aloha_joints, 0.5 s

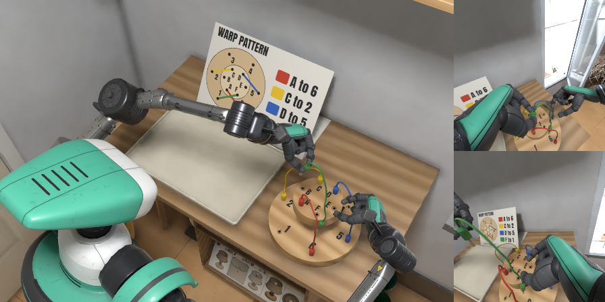R joints 69 71 -31 81 -57 76 -168, 557 -333 241, -16 77 -62, 98 21 1, 12, tips 15 27 125, 15 66 126, 7 44 74, -10 41 66, -21 39 60. L joints 136 -4 -84 67 87 -72 87, 524 -231 356, 0 -47 -88, -100 0 0, 2, tips 15 -35 124, 16 -59 125, 7 -45 62, -10 -43 56, -22 -42 51. Torso joints 159. Base. Camera -52 -639 1356, 38 45 -80, 72 -69 -5
[2.370, -0.068, -1.464, 1.169, 1.526, -1.262, 1.517, 0.03, 0.015, -0.035, 0.124, 0.016, -0.059, 0.125, 0.007, -0.045, 0.062, -0.010, -0.043, 0.056, -0.022, -0.042, 0.051, 1.208, 1.237, -0.538, 1.420, -1.003, 1.323, -2.933, 0.13, 0.015, 0.027, 0.125, 0.015, 0.066, 0.126, 0.007, 0.044, 0.074, -0.010, 0.041, 0.066, -0.021, 0.039, 0.060, 0.159, 0.000, 0.000, 0.000]

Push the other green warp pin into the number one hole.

[2.450, -0.088, -1.497, 1.099, 1.623, -1.258, 1.470, 0.00, 0.016, -0.044, 0.121, 0.018, -0.050, 0.121, 0.007, -0.044, 0.063, -0.011, -0.043, 0.055, -0.021, -0.041, 0.052, 1.214, 1.239, -0.535, 1.423, -1.002, 1.326, -2.928, 0.13, 0.015, 0.027, 0.125, 0.015, 0.066, 0.126, 0.007, 0.043, 0.074, -0.010, 0.041, 0.066, -0.021, 0.039, 0.059, 0.157, 0.000, 0.000, 0.000]
